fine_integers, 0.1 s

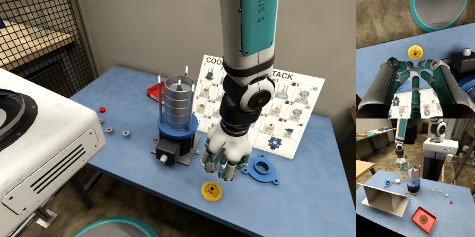R 349 -278 146, 0 1 -100, 86 51 0, 26, tips 0 -22 146, 20 -7 146, 12 17 146, -12 17 146, -20 -7 147. Base. Camera 34 -304 584, 66 33 -68, 48 -88 3
34916,-27758,14562,-15507,-27224,-140,2606,0,-2180,14613,2024,-653,14603,1193,1693,14592,-1191,1678,14598,-1972,-661,14652,0,0,0

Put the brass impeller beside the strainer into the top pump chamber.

34939,-27737,9966,-15540,-27264,-107,2860,0,-2268,14644,2101,-679,14646,1267,1825,14645,-1265,1812,14651,-2085,-704,14713,-7,-22,0
